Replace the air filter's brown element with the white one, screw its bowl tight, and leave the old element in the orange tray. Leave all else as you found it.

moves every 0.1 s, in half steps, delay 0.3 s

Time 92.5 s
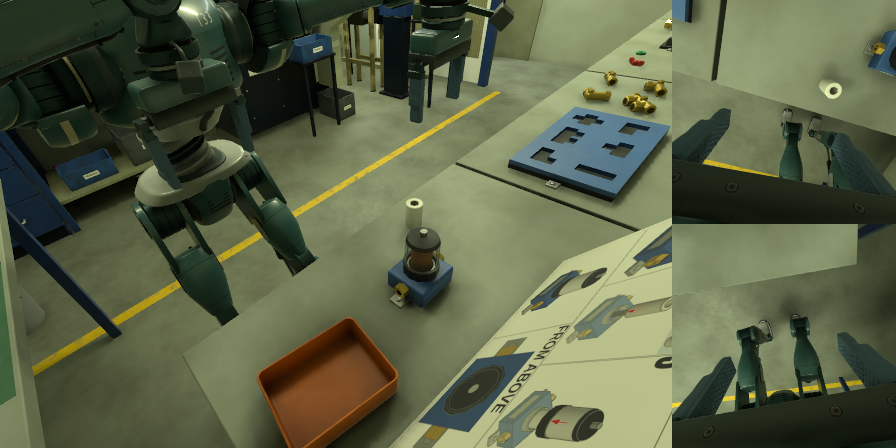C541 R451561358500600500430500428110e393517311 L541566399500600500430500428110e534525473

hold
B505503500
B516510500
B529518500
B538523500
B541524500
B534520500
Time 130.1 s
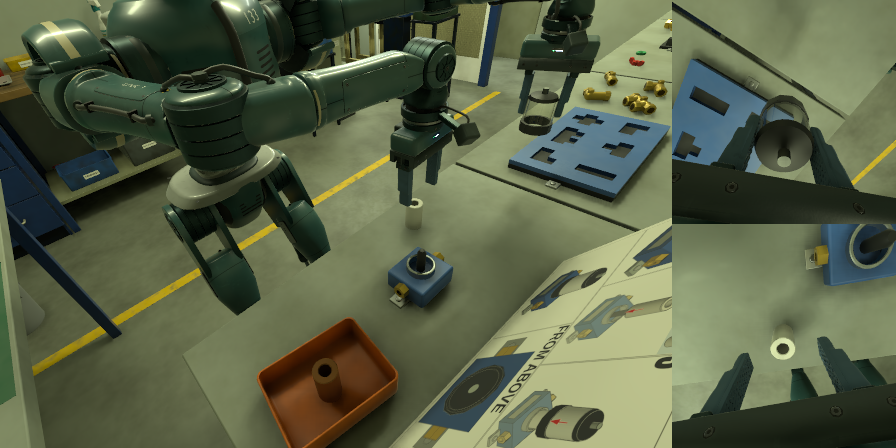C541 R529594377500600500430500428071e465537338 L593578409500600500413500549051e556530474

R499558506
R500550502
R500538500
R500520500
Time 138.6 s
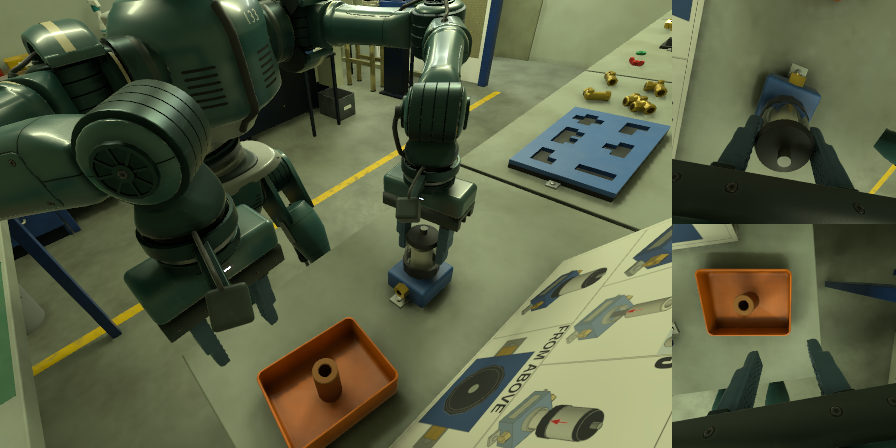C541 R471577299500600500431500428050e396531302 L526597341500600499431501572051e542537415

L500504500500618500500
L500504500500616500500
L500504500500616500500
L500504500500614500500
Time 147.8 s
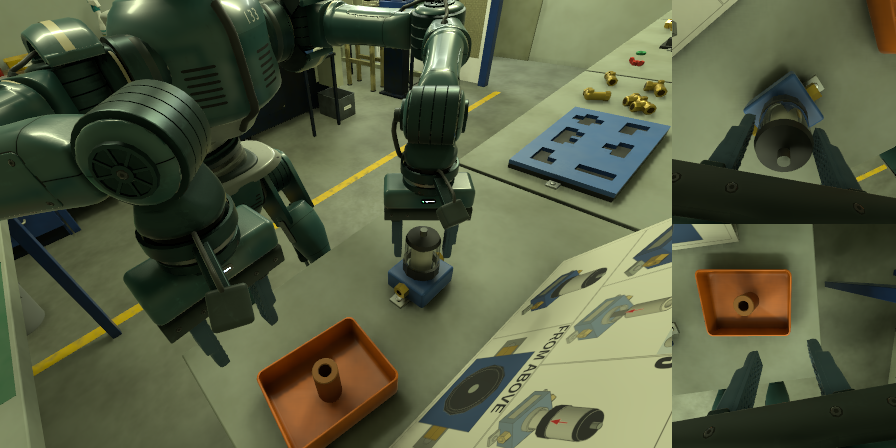C541 R471577299500600500431500428050e396531302 L525598341501600500401501513061e542537415

L500500498502390500500
L500500498500390500500
L500500500500388500500
L500500502500388500500
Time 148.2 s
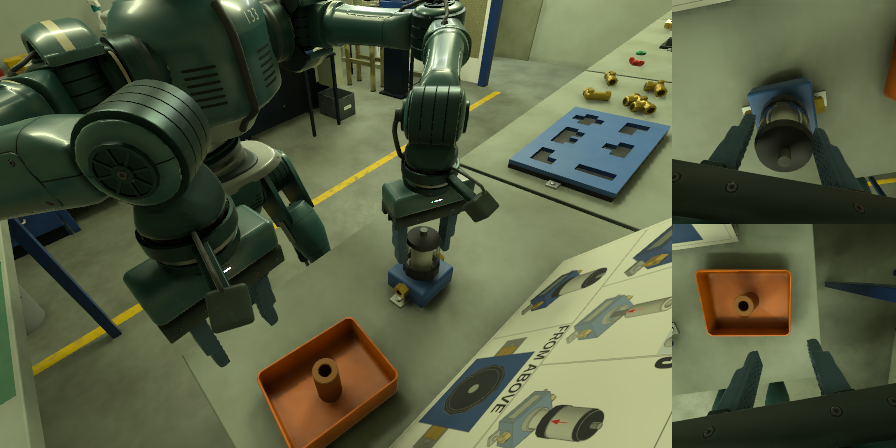C541 R471577299500600500431500428050e396531302 L525598341500600500407500463061e542537415

L500500500500388500500
L500500500500388500500
L500500500500390500500
L500500500500390500500
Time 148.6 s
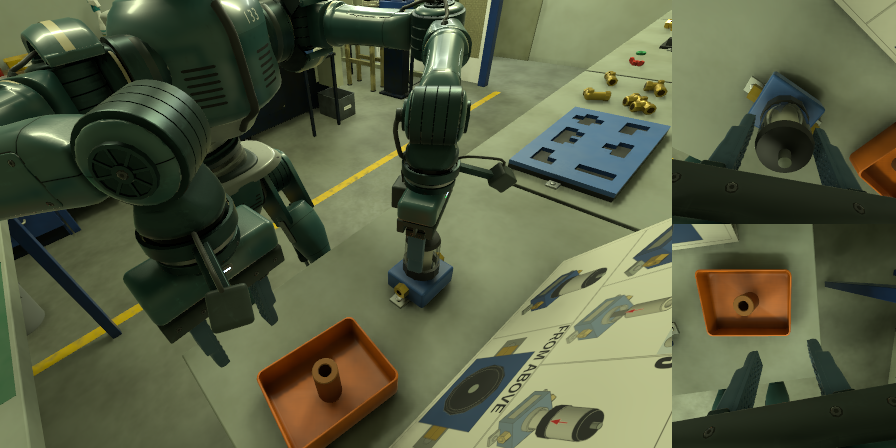C541 R471577299500600500431500428050e396531302 L525598341500600500464500407061e542538415

L500500500500390500500
L500500500500388500500
L500500500502388500500
L500500500502388500500
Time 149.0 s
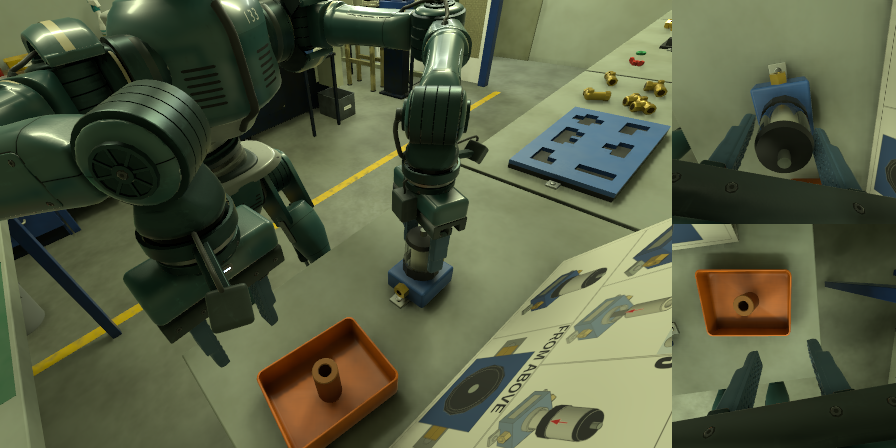C541 R471577299500600500431500428050e396531302 L525598341500600500542500409061e542538415

L500500500500388498500
L500500500500390498500
L500500500500390500500
L500500500500390500500
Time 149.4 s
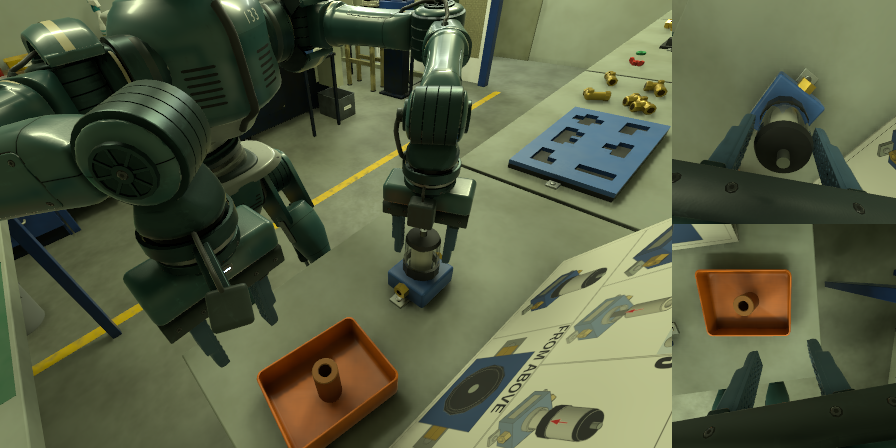C541 R471577299500600500431500428050e396531302 L525598341500600500595500468061e542538415

L500500500500388500500
L500500500500388500500
L500500500500388500500e499494496
L500500500500414500500
